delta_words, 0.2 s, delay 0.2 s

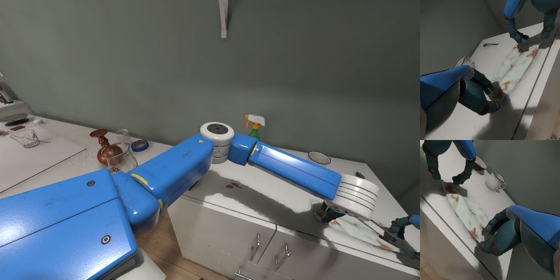R 538 459 155, 0 100 0, 16 0 99, 29, tips 15 25 124, 21 69 125, 4 68 125. L 379 460 238, 0 100 0, -71 0 -71, 28, tips 15 -26 124, 21 -68 125, 4 -69 125. Base. Head 33 35. Camera 611, 0 57 82, 100 0 0

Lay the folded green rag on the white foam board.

R right 2 down 34 away 2 open 1t500500500m500500500 L left 2 down 34 away 4 tipaway 0 open 1t500500500i500500500m500500500 B500500500
